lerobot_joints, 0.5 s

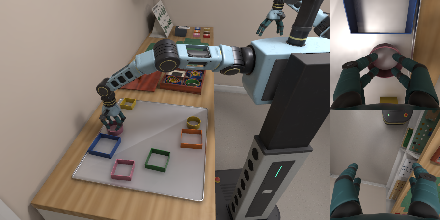R joints 96 30 -68 73 -93 115 133, 540 -180 1161, 0 0 -100, 0 100 0, 112, tips 19 -66 131, 19 66 131, -19 66 131, -19 -66 131. L joints 37 110 -100 60 -34 54 -3, 89 757 888, 0 1 -100, 35 94 0, 30, tips 19 23 130, 19 -23 131, -19 -22 131, -19 23 131. Torso joints 728. Base. Camera -682 568 1589, 78 -6 -63, -9 -100 0
{"right_j1.pos": 96.0, "right_j2.pos": 29.7, "right_j3.pos": -67.9, "right_j4.pos": 72.6, "right_j5.pos": -92.6, "right_j6.pos": 115.4, "right_j7.pos": 133.3, "right_grip.pos": 100, "right_thumb_x.pos": 18.6, "right_thumb_y.pos": -65.9, "right_thumb_z.pos": 131.2, "right_index_x.pos": 18.6, "right_index_y.pos": 65.7, "right_index_z.pos": 131.2, "right_middle_x.pos": -18.6, "right_middle_y.pos": 65.7, "right_middle_z.pos": 131.2, "right_ring_x.pos": -18.6, "right_ring_y.pos": -65.7, "right_ring_z.pos": 131.2, "left_j1.pos": 36.5, "left_j2.pos": 110.5, "left_j3.pos": -100.2, "left_j4.pos": 59.6, "left_j5.pos": -34.2, "left_j6.pos": 53.7, "left_j7.pos": -2.5, "left_grip.pos": 27, "left_thumb_x.pos": 18.5, "left_thumb_y.pos": 23.3, "left_thumb_z.pos": 130.3, "left_index_x.pos": 18.6, "left_index_y.pos": -22.6, "left_index_z.pos": 130.8, "left_middle_x.pos": -18.6, "left_middle_y.pos": -22.3, "left_middle_z.pos": 130.7, "left_ring_x.pos": -18.6, "left_ring_y.pos": 22.9, "left_ring_z.pos": 130.6, "t1.pos": 727.9, "forward.pos": 0.0, "left.pos": 0.0, "turn_left.pos": 0.0}

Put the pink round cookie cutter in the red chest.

{"right_j1.pos": 96.0, "right_j2.pos": 29.7, "right_j3.pos": -67.9, "right_j4.pos": 72.5, "right_j5.pos": -92.6, "right_j6.pos": 115.4, "right_j7.pos": 133.4, "right_grip.pos": 100, "right_thumb_x.pos": 18.6, "right_thumb_y.pos": -65.8, "right_thumb_z.pos": 131.2, "right_index_x.pos": 18.6, "right_index_y.pos": 65.7, "right_index_z.pos": 131.2, "right_middle_x.pos": -18.6, "right_middle_y.pos": 65.7, "right_middle_z.pos": 131.2, "right_ring_x.pos": -18.6, "right_ring_y.pos": -65.7, "right_ring_z.pos": 131.2, "left_j1.pos": 36.0, "left_j2.pos": 111.5, "left_j3.pos": -99.1, "left_j4.pos": 60.3, "left_j5.pos": -34.8, "left_j6.pos": 54.3, "left_j7.pos": -2.2, "left_grip.pos": 47, "left_thumb_x.pos": 19.4, "left_thumb_y.pos": 34.0, "left_thumb_z.pos": 132.9, "left_index_x.pos": 18.6, "left_index_y.pos": -35.0, "left_index_z.pos": 132.1, "left_middle_x.pos": -18.6, "left_middle_y.pos": -35.8, "left_middle_z.pos": 132.1, "left_ring_x.pos": -18.6, "left_ring_y.pos": 33.5, "left_ring_z.pos": 132.3, "t1.pos": 727.8, "forward.pos": 0.0, "left.pos": 0.0, "turn_left.pos": 0.0}
